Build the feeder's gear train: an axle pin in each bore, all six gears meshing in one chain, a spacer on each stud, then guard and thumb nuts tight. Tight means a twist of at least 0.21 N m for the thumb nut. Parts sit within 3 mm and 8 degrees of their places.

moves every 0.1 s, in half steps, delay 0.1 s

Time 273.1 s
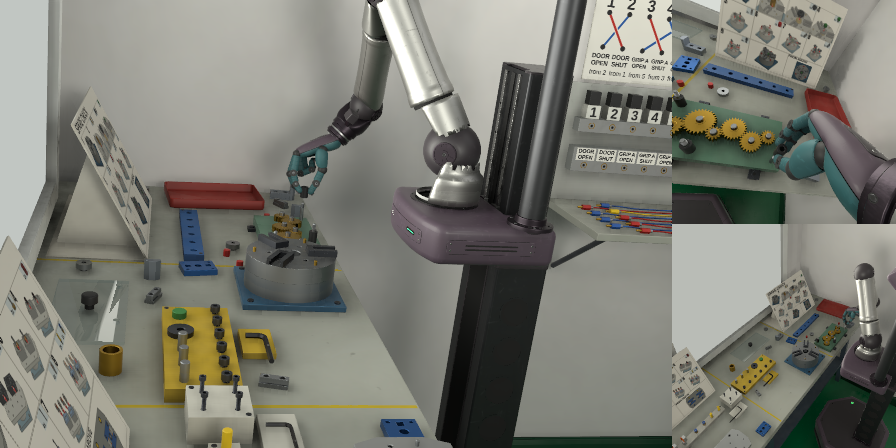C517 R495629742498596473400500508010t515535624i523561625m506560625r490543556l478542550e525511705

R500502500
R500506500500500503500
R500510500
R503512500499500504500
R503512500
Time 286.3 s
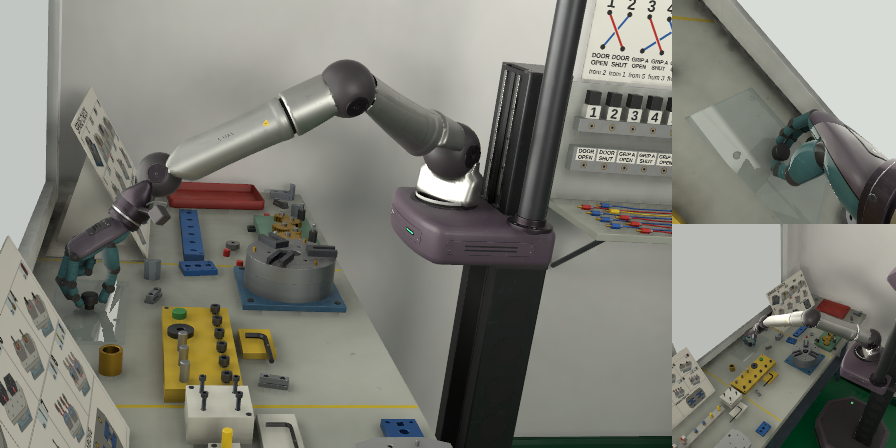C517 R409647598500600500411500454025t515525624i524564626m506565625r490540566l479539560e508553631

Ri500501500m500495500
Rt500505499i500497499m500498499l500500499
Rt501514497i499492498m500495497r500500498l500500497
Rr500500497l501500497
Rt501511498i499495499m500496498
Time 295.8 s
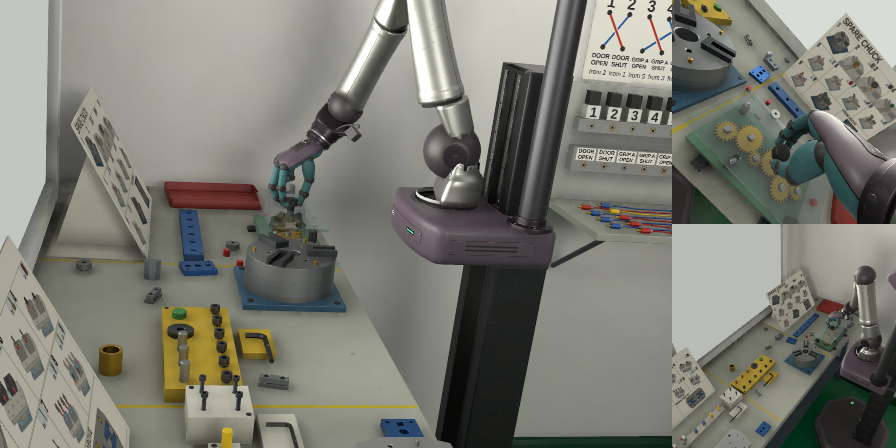C517 R488629712499600499410499456019t515527624i524561625m506561625r490543556l478542551e536504688

R502502501502496501500
hold
R502500501500496500500
R502502501
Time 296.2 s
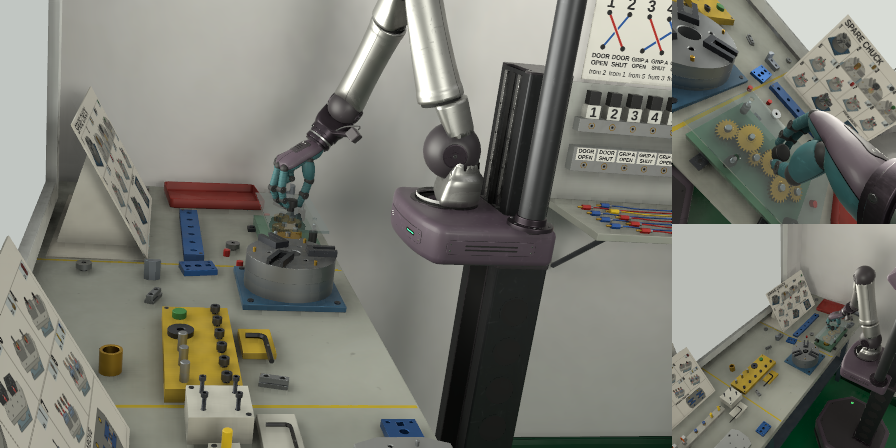C517 R488630712499600499411499454019t515527624i524561625m506561625r490543556l478542551e535505688

R502502501500496500500
R502504501
hold
hold
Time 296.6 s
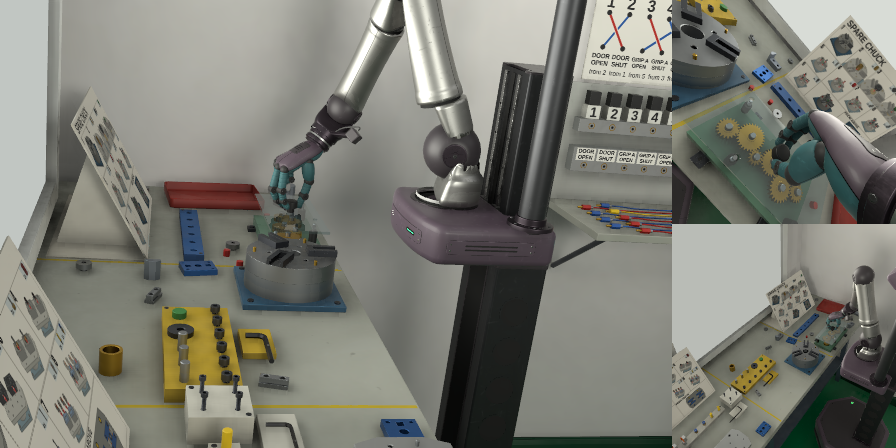C517 R488630712499600500412499453019t515527624i524561625m506561625r490543556l478542551e534505688

R501500498
hold
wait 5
R502500501500502500500
hold
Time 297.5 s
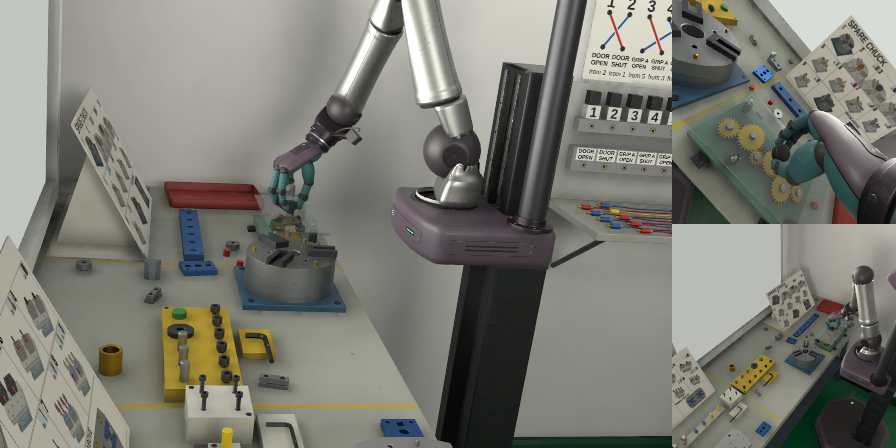C517 R488631712499600499412499453019t515527624i524561625m506561625r490543556l478542551e534505688

R503500500
R503500500500502500500
hold
hold
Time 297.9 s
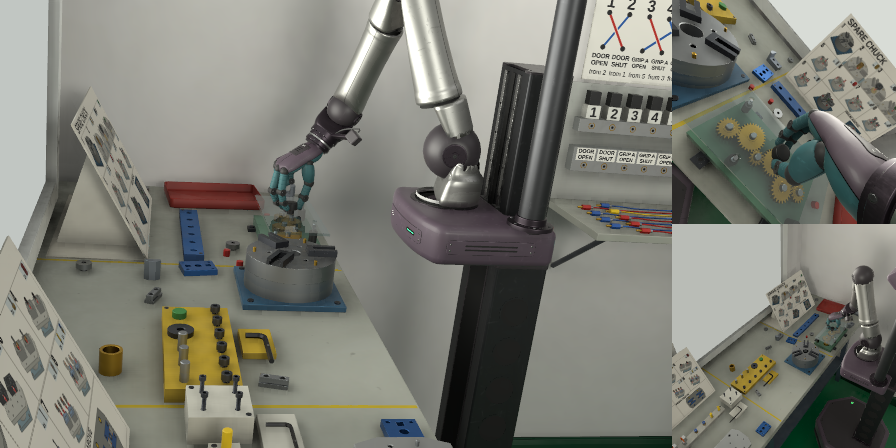C517 R488631712499600499411499454019t515527624i524561625m506561625r490543556l478542551e534505688

hold
hold
R502498501500502500500
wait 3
R502498501500502500500
hold
hold
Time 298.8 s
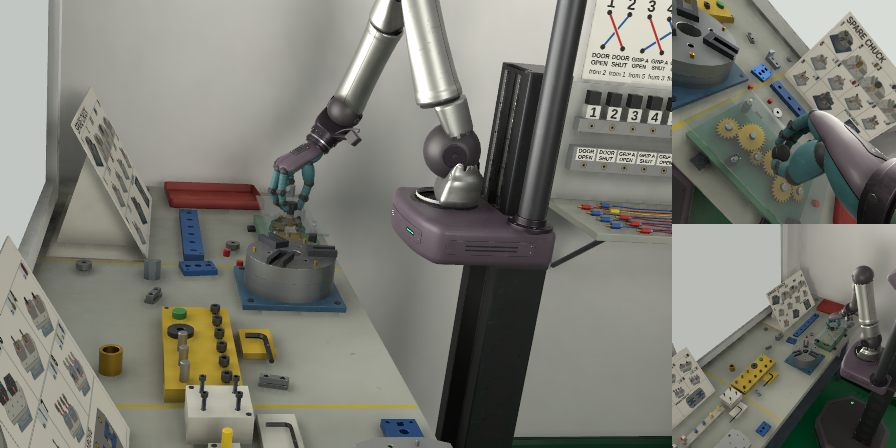C517 R488631712499600499411499455019t515527624i524561625m506561625r490543556l478542551e534505688

R502500501
hold
R502502501
R502502501
R502502501
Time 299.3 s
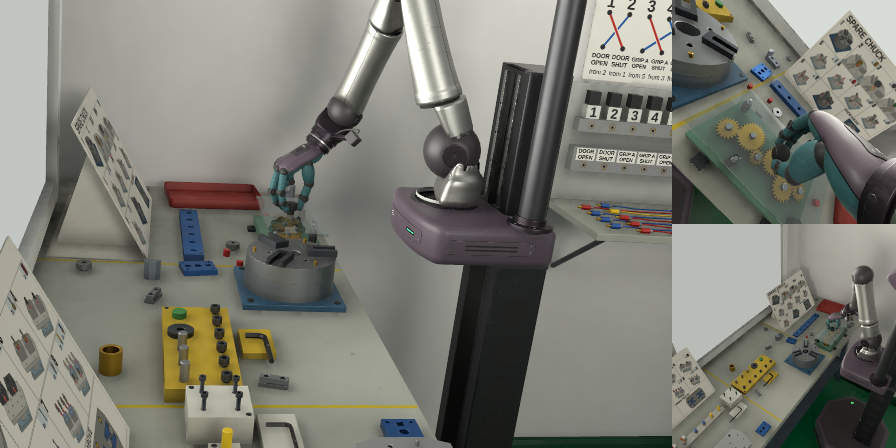C517 R488631712499600499410499455019t515527624i524561625m506561625r490543556l478542551e533505688

R502502501t500522493m500491496
R502504501
hold
R501502498
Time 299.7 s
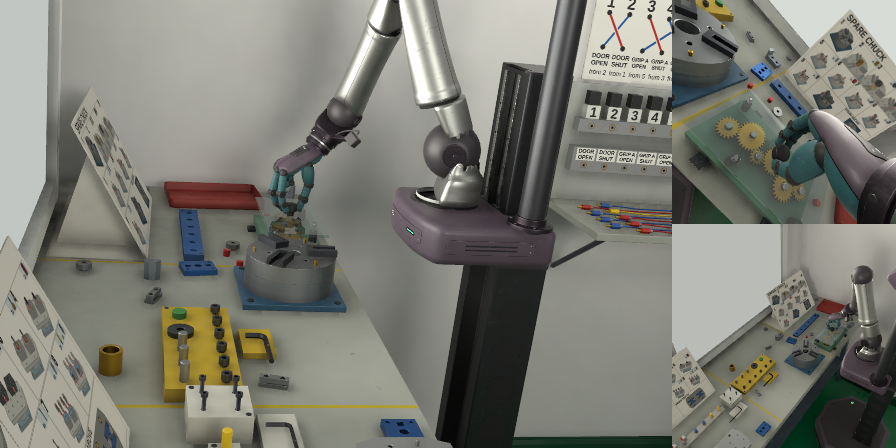C517 R488632712499600500410499455019t515527624i524561625m506562625r490543556l478542551e532506688

R501500498
hold
hold
R502500501
R502502501
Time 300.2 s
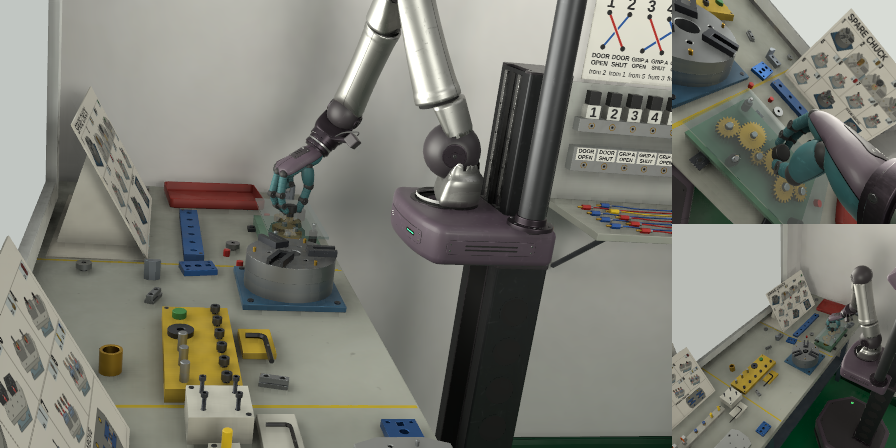C517 R488633712499600500410499455019t515527624i524561625m506562625r490543556l478542551e532506688

R502504501
R500504500
R501506498
R501506498
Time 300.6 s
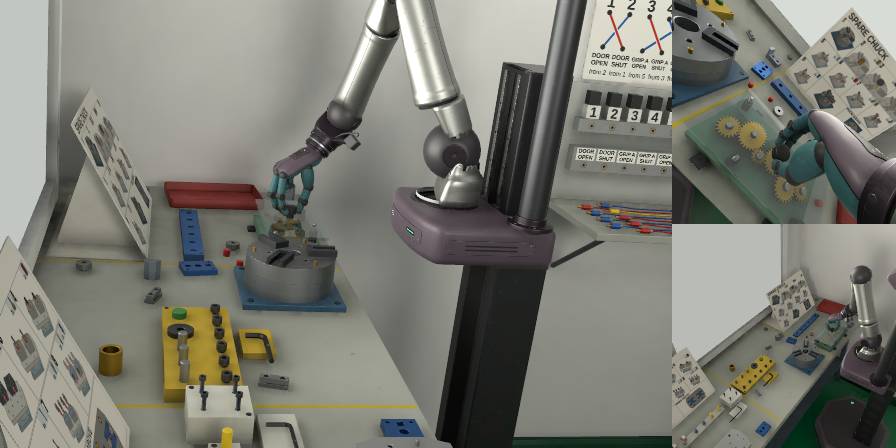C517 R488634712499600499410499456019t515527624i524561625m506562625r490543556l478542551e531507689

R503508500
R502506501
R502506501
R500504500
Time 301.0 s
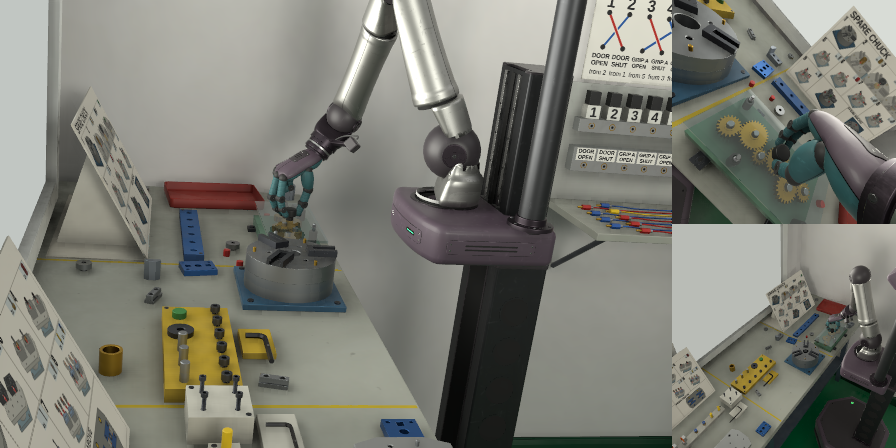C517 R488635712499600499410499456019t515527624i524561625m506562625r490543556l478542551e529507689

hold
Rt502522493
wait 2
R501502498t501511497i499494498m500495498
Rt499500500i500500501m500500501
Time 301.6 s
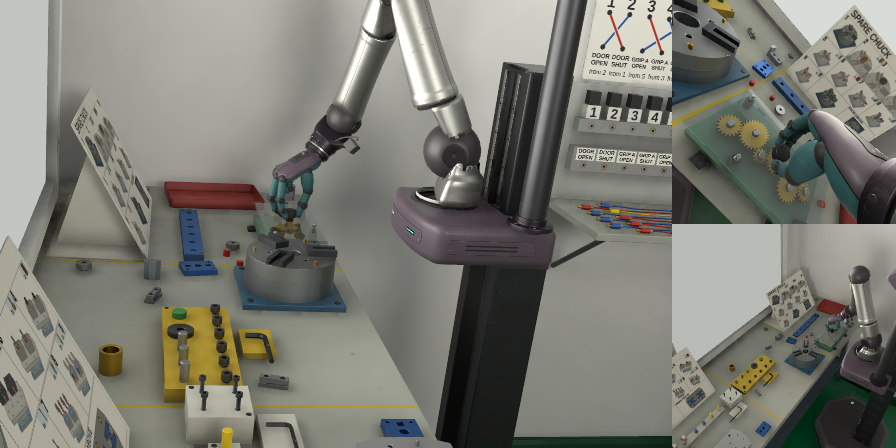C517 R488635712499600500410499456019t515527624i524561625m506561625r490543556l478542551e528508689

Rt500498500i500502500m500502500
Rt500497500i500505500m500505500
Rt500491499i500511499m500513499r500499502l500499501
R502500501t500492500i500513500m500513500r500498506l500499504
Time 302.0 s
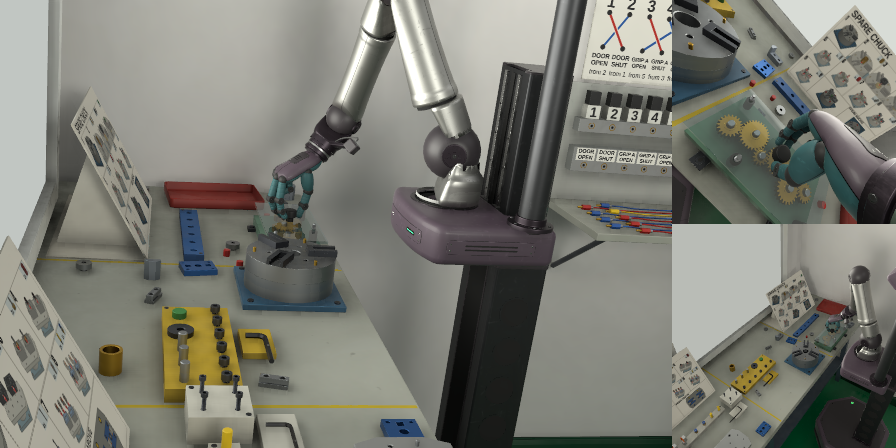C517 R488636712499600500411499455026t515523624i524564625m506565625r490543556l479542551e528508689

Rt500496500i500509500m500509500r500497507l500499505
Rm500503500r500498506l500499505
Rr500500505l500499504
Rl500499503
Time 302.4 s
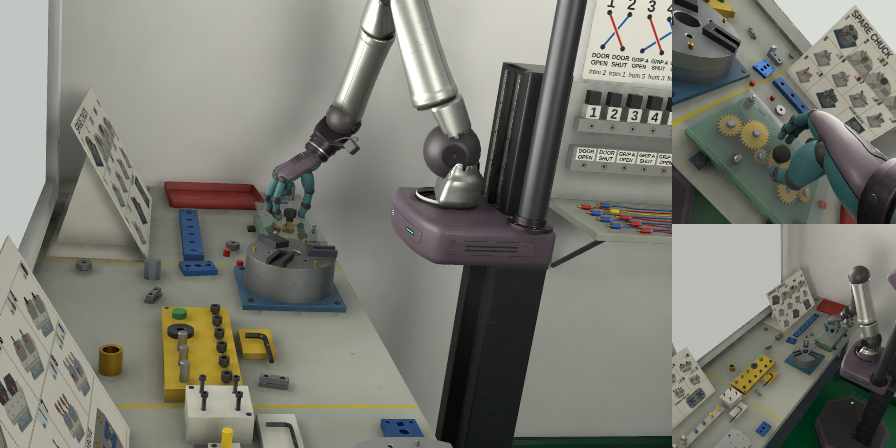C517 R488636712499600499411499455042t515518624i524575625m506576625r490540563l478540556e528508689

Rl500499502
Rr500500501
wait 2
R502490501
R502478501
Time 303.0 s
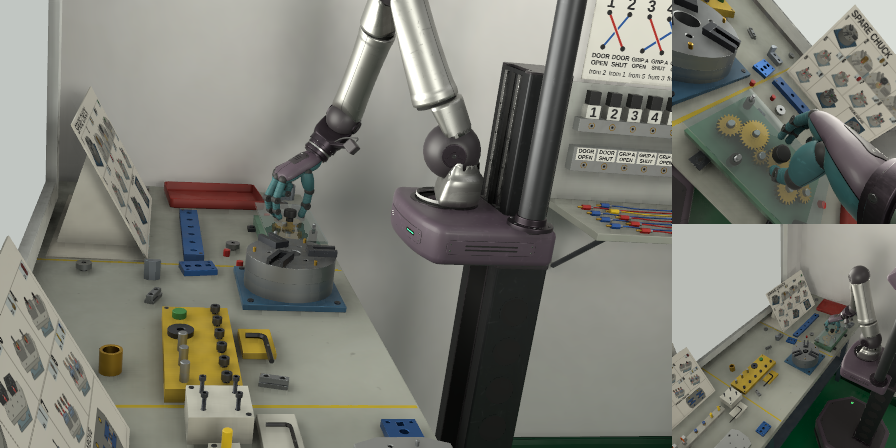C517 R488636712499600499411499455042t515518624i524575625m506576625r490540566l478539559e528508689

R502464501
R503452500500498500500
R494452495500486500500
R488456490500472500500
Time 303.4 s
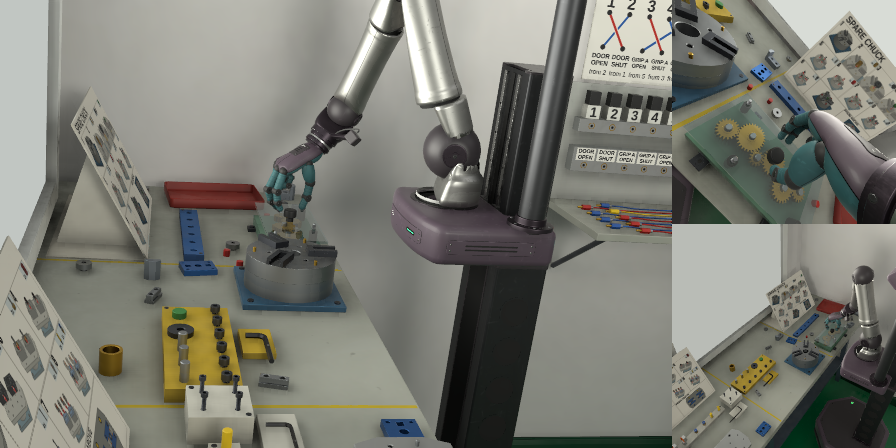C517 R487629712499600499411499454042t515518624i524575625m506576625r490540566l478539559e536504688

R480468486500460500500
R476478485500454500500i500501500
R476486482501450498500
R474490481500450500500
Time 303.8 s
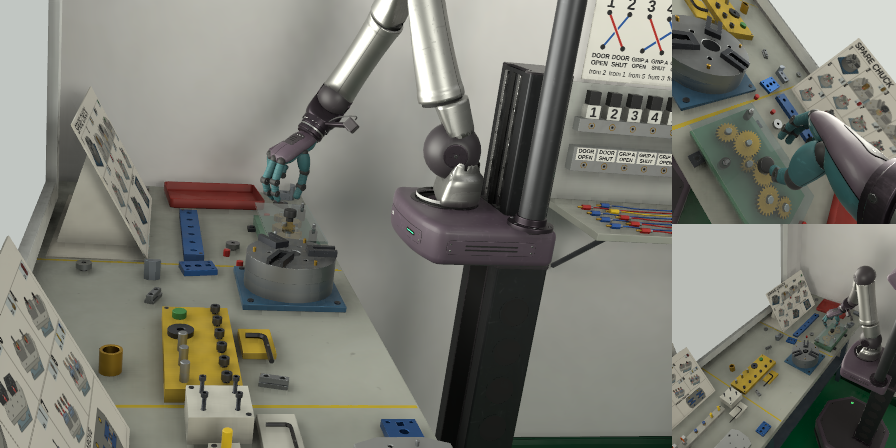C517 R484625709499600500425499434042t515518624i524575625m506576625r490540566l478539559e535505687

R474490481500450500500
R476490482500452500500
R474490484500452500500
R476490482500452500500
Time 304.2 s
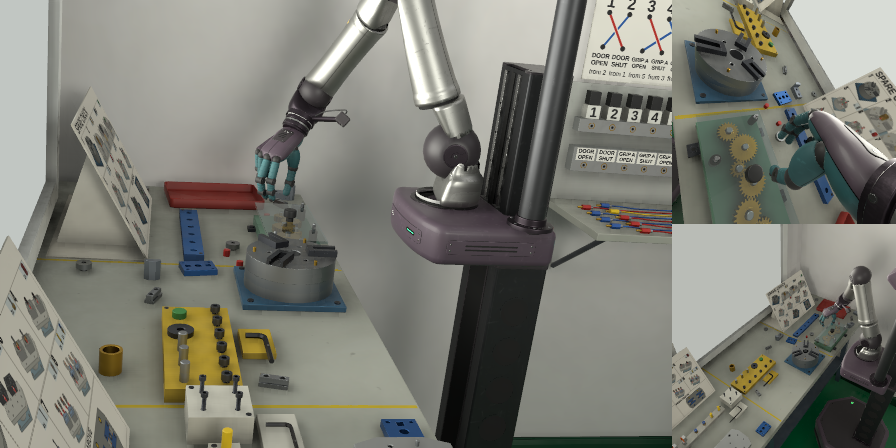C517 R480623707499600500443500418042t515518624i524576625m506576625r490540566l478539559e531506687

R476492482500450500500
R476494482500450500500
R476500482500450500500
R476504482500452500500
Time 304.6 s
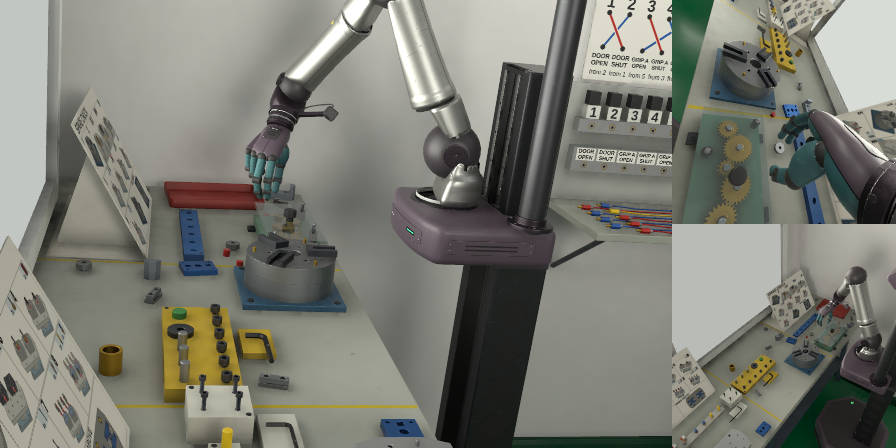C517 R476622704499600500468500405042t515518624i524576625m506576625r490540566l478539559e526509687

R476508482500452500500
R476510482498452499500e461524504
R476510482500450500500
R476508482500450500500
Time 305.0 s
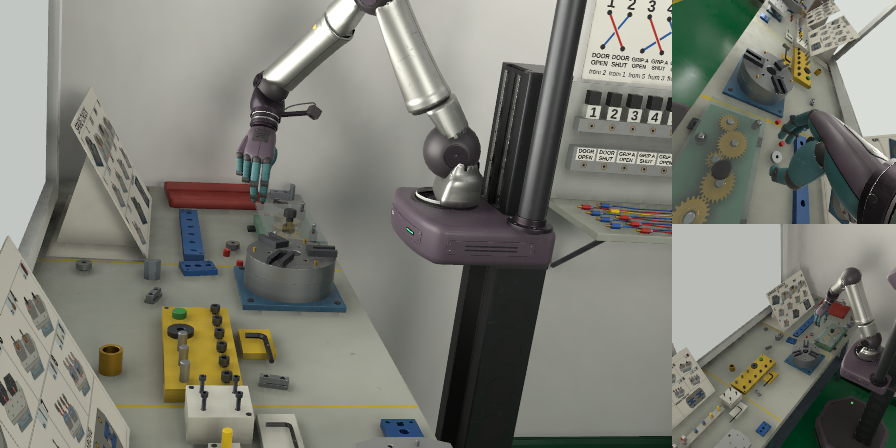C517 R471624701500600500498500400042t515518624i524576625m506576625r490540566l478539559e518514687

R477508481500450500500
R477508481500452500500
R477508481500452500500
R476508482500452500500
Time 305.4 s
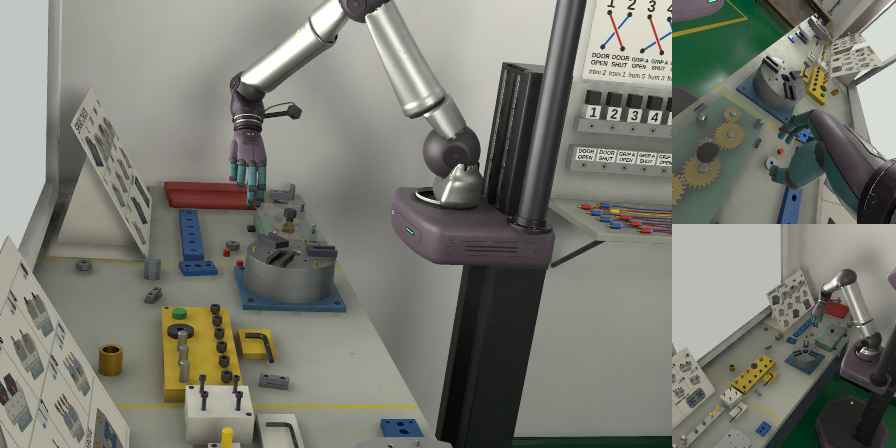C517 R467625698500600500522500403042t515518624i524576625m506576625r490540566l478539559e513517686

R476510482500450500500
R477514484500450500500
R480522486500450500500
R483532489500452500500
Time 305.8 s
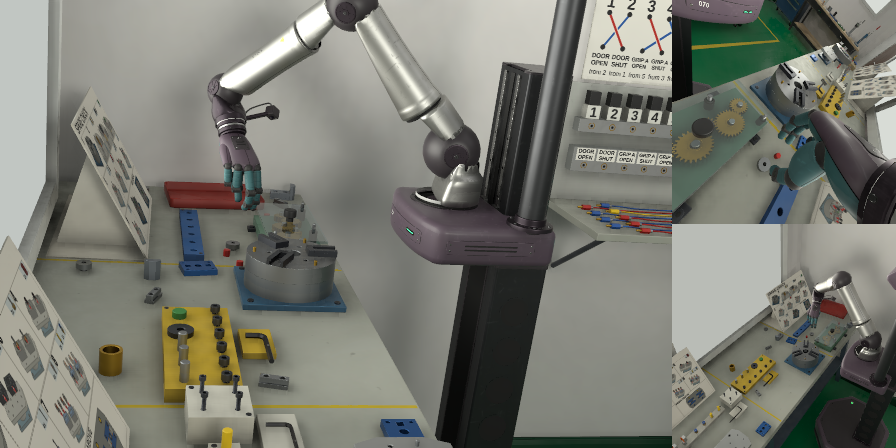C517 R463627695500600500548500412042t515518624i524576625m506576625r490540566l478539559e508521685

R488544493500452500500
R491552495500454500500
R493556496500462500500
R495556496500474500500
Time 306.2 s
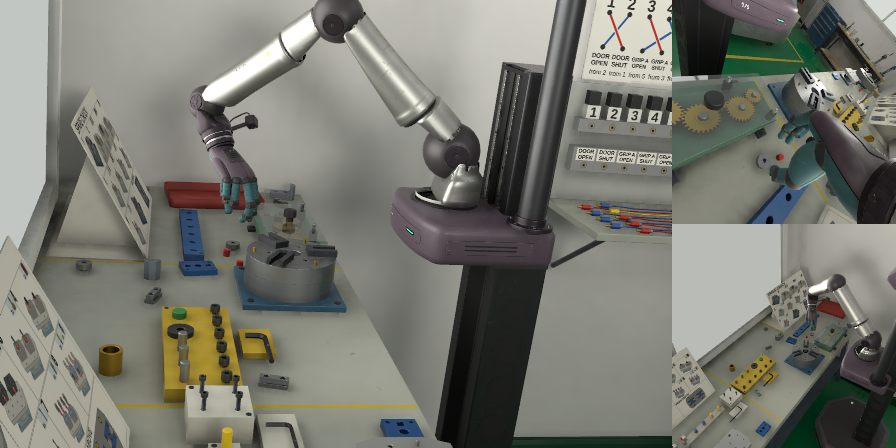C517 R461635694500600500571500430042t515518624i524576625m506576625r490540566l478539559e500529683

R498550499
R502540501
R502524501
hold
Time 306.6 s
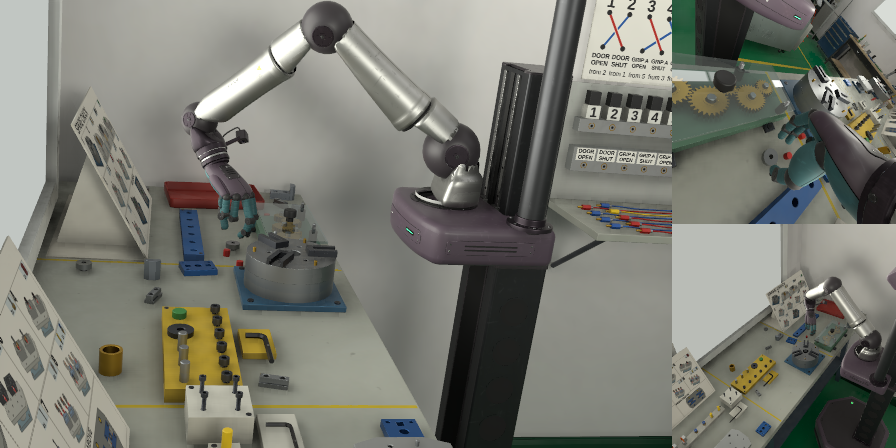C517 R460642694500600500575500434042t515518624i524576625m506576625r490540566l478539559e497533682

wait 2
R503500500
hold
R502502501
R502506501
R502512501
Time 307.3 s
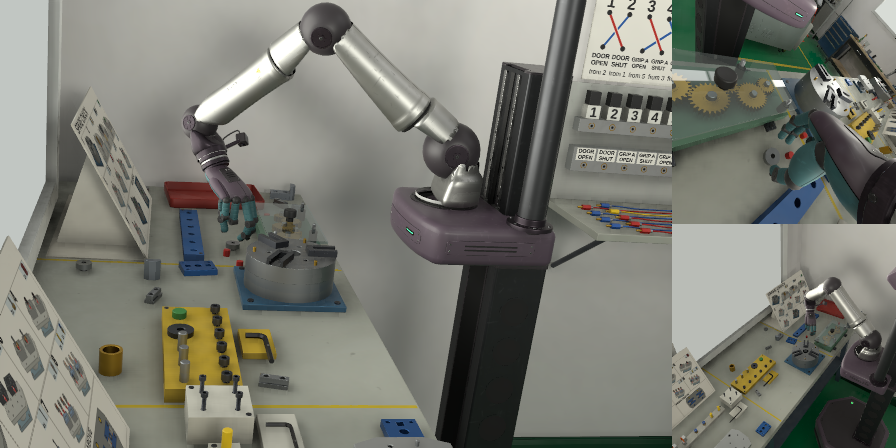C517 R460643694500600500575500434042t515518624i524576625m506576625r490540566l478539559e497534682

R503520503
R503524503
R502528501
R502524501e488514508
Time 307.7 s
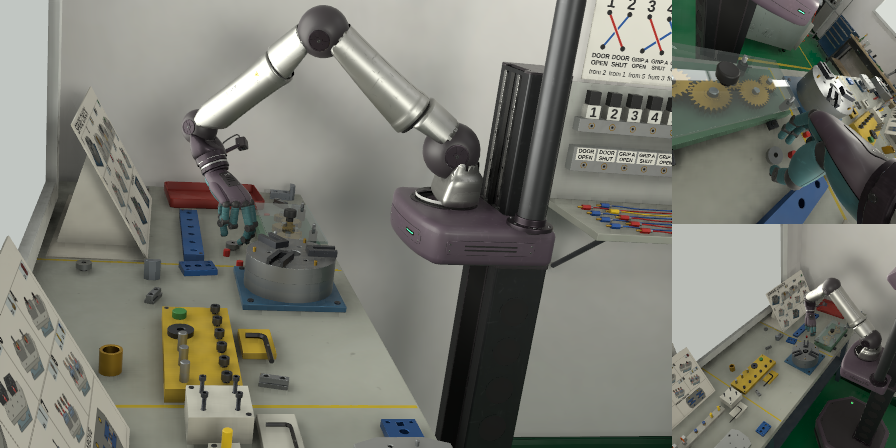C517 R460647694500600500575500434042t515518624i524576625m506576625r490540566l478539559e495536682

R502522501
R502514501
R502508501
hold
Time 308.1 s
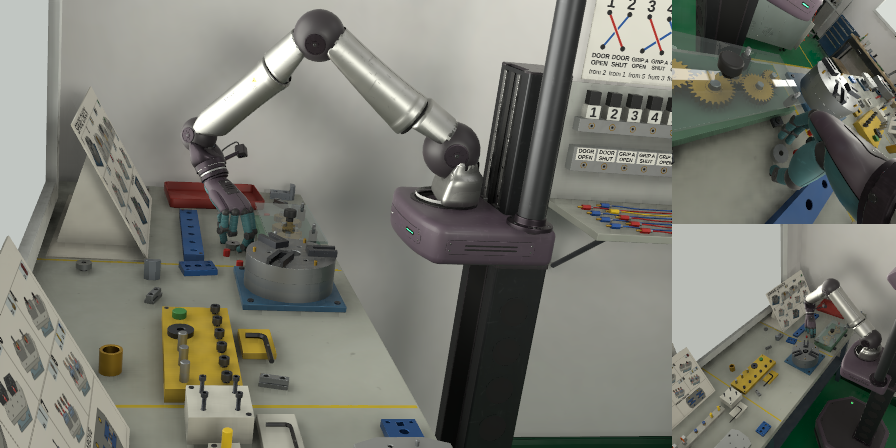C517 R460650694500600500575500434042t515518624i524576625m506576625r490540566l478539559e494537683

hold
Rt500504500i500496500m500495500
hold
Rt500501500i500499500m500499500
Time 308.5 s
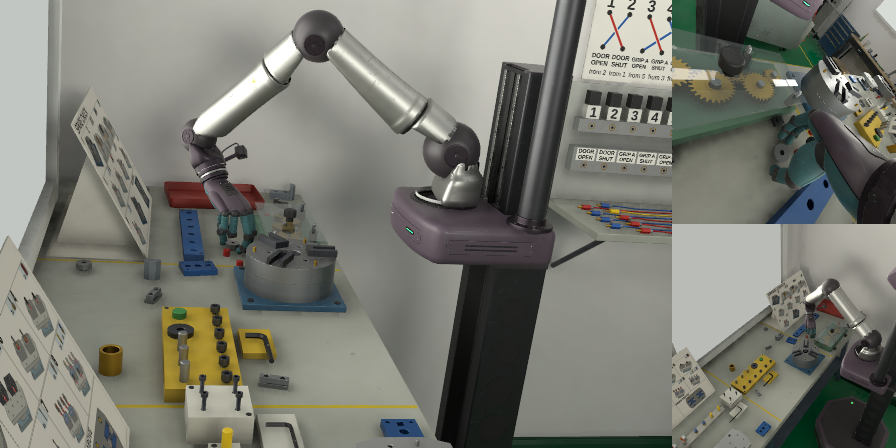C517 R460650694500600500575500434037t515520624i524573625m506572625r490540566l478539559e494537683

Rt501507499i499497499m500498499r500500499
Rt500502500i500499500m500499500r500499500
Rt501508499i500496500m500495499r500500498l501500499
Rt501512497i500493499m500493498r500500497l501501497
Ri499493499
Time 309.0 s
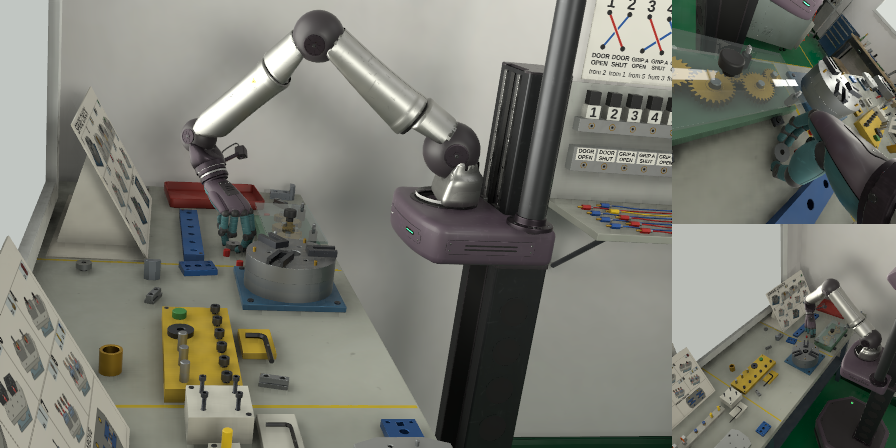C517 R460650694500600500575500434029t515526624i524570625m506569624r490540565l479539559e494537683

Rt500507498m500495499r500500497
Rt500510498i499493499m500494499r500500497l500500498
Rl500500498
Rt501512497m500493498r500500497l500500498
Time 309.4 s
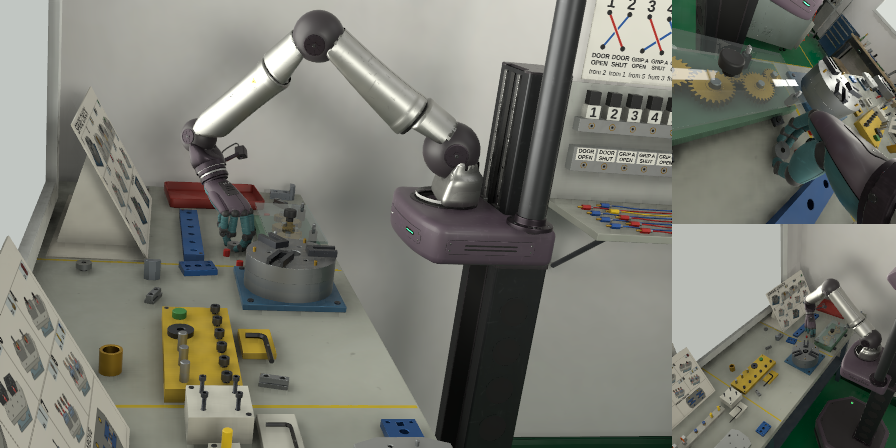C517 R460650694500600500575500434022t516529623i523567625m506566624r490540562l479540556e494537683

Rt501513497i499492498m500493498r500501497l500501498
Rl500501498
Rr500501498l500501498
Rr500501498l500501498
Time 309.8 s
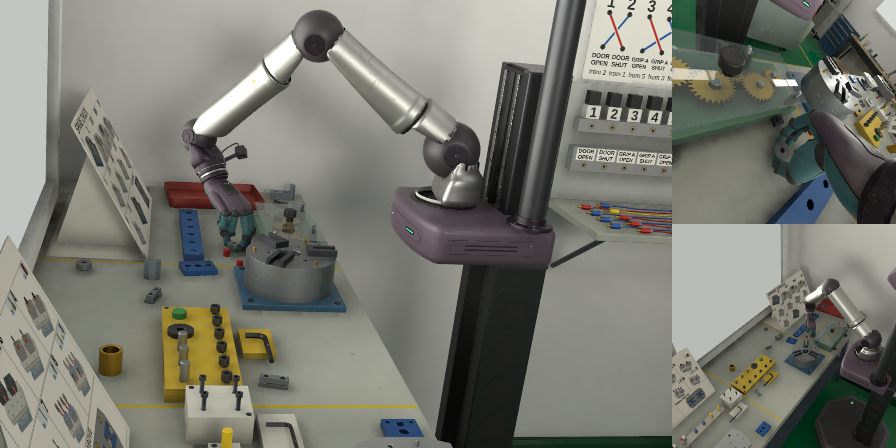C517 R460650694500600500575500434021t515529623i523566625m506565624r490541558l479541552e494537683

hold
hold
R502494501r500501499
R502488501
R502478501
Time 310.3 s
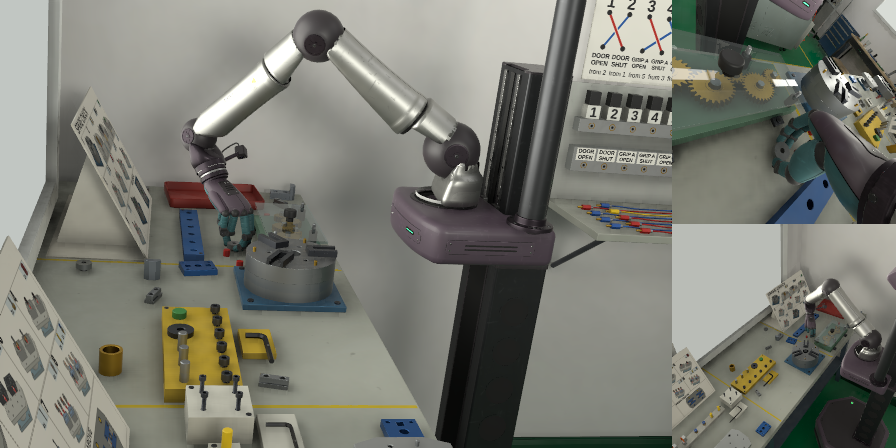C517 R460650694500600500575500434022t515529623i523566625m506565624r490542556l479542551e494537683

R503470500
R503460500
R502454501
R502444501
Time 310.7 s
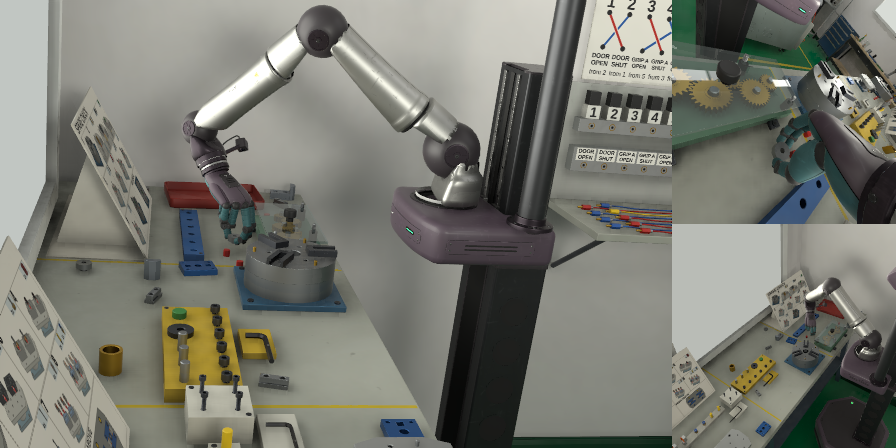C517 R460645694500600500575500434022t515529623i523566625m506565624r490542556l479542551e495535683

R503436500
R507432498
R514430496
R525436492
